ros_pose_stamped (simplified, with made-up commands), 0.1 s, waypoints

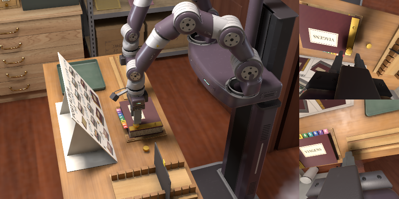R 396 -169 977, 0 0 -100, -6 -100 0, 0. L 451 79 967, -1 1 -100, 5 100 1, 38. Base. Camera 842 1343 2129, -26 -73 -63, -95 32 2
right_pose: {position: {x: 0.3958, y: -0.1689, z: 0.9766}, orientation: {x: 1.000, y: -0.029, z: -0.002, w: 0.001}}
right_gripper: {position: 0.0000}
left_pose: {position: {x: 0.4510, y: 0.0793, z: 0.9672}, orientation: {x: -0.024, y: -1.000, z: -0.004, w: 0.003}}
left_gripper: {position: 0.0383}
base: {forward: 0.0000, left: 0.0000, turn_left: 0.000}

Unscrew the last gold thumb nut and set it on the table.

right_pose: {position: {x: 0.3965, y: -0.1688, z: 0.9765}, orientation: {x: 1.000, y: -0.029, z: -0.002, w: 0.001}}
right_gripper: {position: 0.0003}
left_pose: {position: {x: 0.4506, y: 0.0790, z: 0.9614}, orientation: {x: -0.017, y: -1.000, z: -0.004, w: 0.002}}
left_gripper: {position: 0.0413}
base: {forward: 0.0009, left: 0.0000, turn_left: 0.001}
